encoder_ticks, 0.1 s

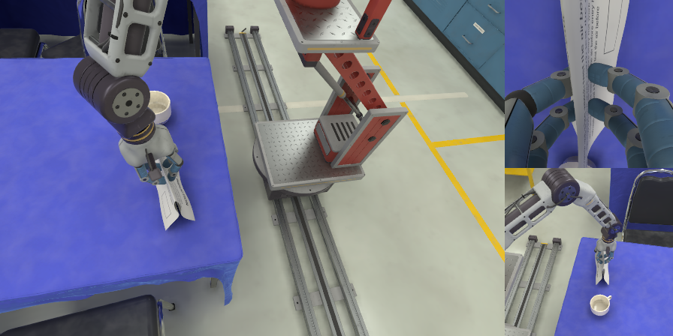R joints -41 62 88 7 37 21, 616 397 836, -14 -3 -99, 96 25 -15, 0, tips 18 -9 148, 18 6 147, -18 5 148, -18 -10 147. Torso joints 551. Base. Camera 556 731 1377, -22 -50 -84, -97 20 14
1577,2757,3054,2125,2468,2290,0,18,-9,148,18,6,147,-18,5,148,-18,-10,147,551,0,0,2048

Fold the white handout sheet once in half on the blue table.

1582,2739,3044,2152,2553,2268,0,18,24,127,18,-37,115,-18,-38,114,-18,32,117,551,0,0,2048
